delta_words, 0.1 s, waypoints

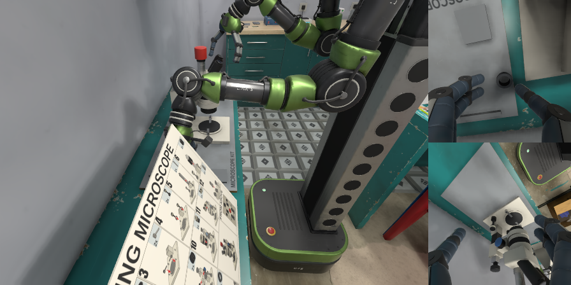R 35 235 880, -22 95 -23, 80 4 -60, 109, tips 0 -64 146, 12 62 147, -12 63 147. L -97 423 423, -4 100 2, -33 1 -94, 48, tips 0 33 146, 12 -32 147, -12 -32 147. Base. Camera 1279, -1 62 79, 100 2 0

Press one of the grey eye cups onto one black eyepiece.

R right 16 down 14 away 52 tipnear 2 ccw 3 tipright 1 open 1t500500500i500500500m500500500 L left 14 down 10 near 7 tipnear 1 ccw 1 tipright 2 open 1t500500500i500500500m500500500 B500500500
